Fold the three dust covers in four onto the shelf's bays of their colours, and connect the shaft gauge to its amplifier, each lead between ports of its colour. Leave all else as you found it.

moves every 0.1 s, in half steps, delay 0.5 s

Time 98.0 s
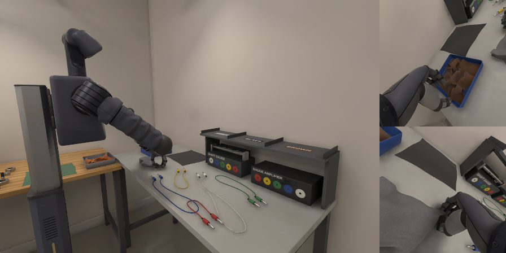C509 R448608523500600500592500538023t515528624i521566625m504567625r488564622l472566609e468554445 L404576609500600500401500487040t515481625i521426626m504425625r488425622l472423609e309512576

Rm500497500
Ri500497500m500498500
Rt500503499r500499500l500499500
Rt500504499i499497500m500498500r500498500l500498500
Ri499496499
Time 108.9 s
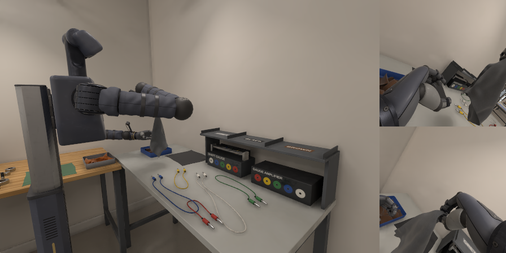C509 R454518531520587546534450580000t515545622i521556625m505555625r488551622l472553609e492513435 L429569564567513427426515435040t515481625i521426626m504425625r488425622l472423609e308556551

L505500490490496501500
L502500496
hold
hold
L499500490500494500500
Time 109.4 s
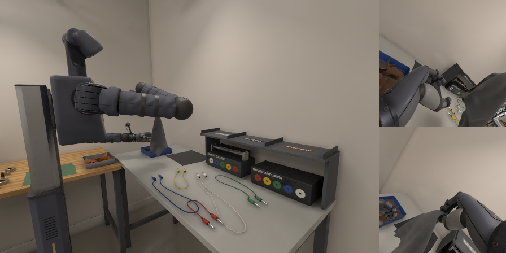C509 R454518531520587546534450580000t515545622i521556625m505555625r488551622l472553609e492513435 L431569561573501432432501427040t515481625i521426626m504425625r488425622l472423609e307561544

L500498479500486500500
L500498473500482500500
L502498472500482500500
L504498472500480500500
L507500472500480500500
L510500472500482500500
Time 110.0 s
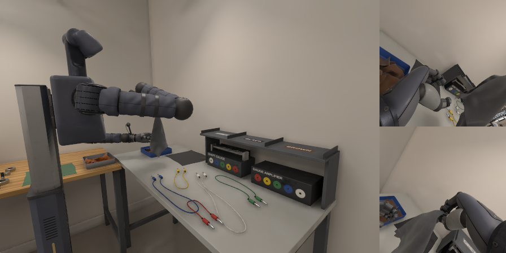C509 R454519531520587546534450580000t515545622i521556625m505555625r488551622l472553609e492513435 L432569559575500434434500425040t515481625i521426626m504425625r488425622l472423609e306562542

L516500473501486499500
L520500477500492500500
L524498482500496500500
L525500486
L526502487
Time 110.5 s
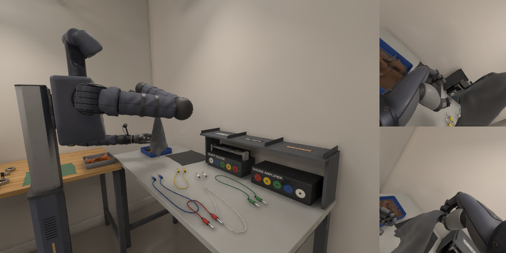C509 R454518531520587546534450580000t515545622i521556625m505555625r488551622l472553609e492513435 L433568553585500447447500415040t515481625i521426626m504425625r488425622l472423609e303564535

L525500489
L520500490
L512500495
L504500499
hold
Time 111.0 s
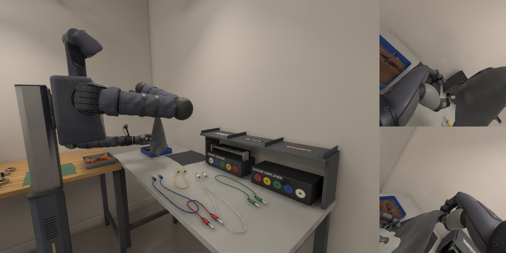C509 R454518531520587546534450580000t515545622i521556625m505555625r488551622l472553609e492513435 L439568547589500454454500411040t515481625i521426626m504425625r488425622l472423609e308568533

hold
Lt500494500i500505500m500505500r500505500l500506500
hold
Lt500495500i500506500m500505500r500505500l501506500
Lt500495500i500506500m500505500r500505500l501506500
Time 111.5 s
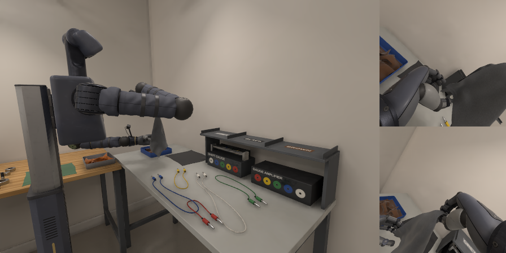C509 R454518531520587546534450580000t515545622i521556625m505555625r488551622l472553609e492513435 L443568546589500454454500411040t515481625i521426626m504425625r488425622l472423609e311569535

Lt500495500i500506500m500505500r500505500
Lt500495500i500506500m500505500r500505500l500505500
Lt500495500i500506500m500505500r500505500l500504500
Lt500495500i500506500m500505500r500505500l500504500
Lt500495500i500506500m500505500r500505500l500504500
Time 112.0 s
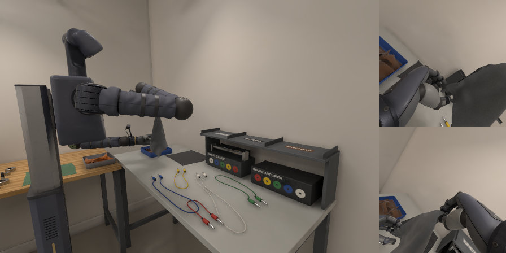C509 R454518531520587546534450580000t515545622i521556625m505555625r488551622l472553609e492513435 L443568546589500454454500411027t515474625i521433626m504432625r488432622l473431609e311568535

Lt499495500i500506500m500505500r500505500l500504500
Lt499495500i500506500m500505500r500505500l500504500
Lt500495500i500506500m500505500r500505500l500504500
Lt500494500m500505500r500505500l500504500
Lt500494500i500505499m500505500r500505500l500504500
